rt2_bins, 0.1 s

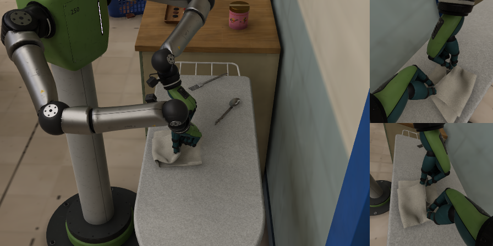R 575 -145 944, -21 -16 -96, 10 98 -18, 0, tips 12 40 125, 17 52 126, 6 45 62, -10 43 56, -22 42 51. L 526 -66 953, -14 -19 -97, -98 -13 17, 0, tips 14 -41 126, 16 -54 126, 6 -46 63, -10 -43 56, -22 -42 51. Camera 1206 -1059 1924, -43 65 -62, 84 54 -1

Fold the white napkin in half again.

0 137 135 122 125 130 130 255 128 128 128 128 128 128 128 128 128 128 128 128 128 128 128 137 135 122 125 132 128 255 128 128 128 128 128 128 128 128 128 128 128 128 128 128 128
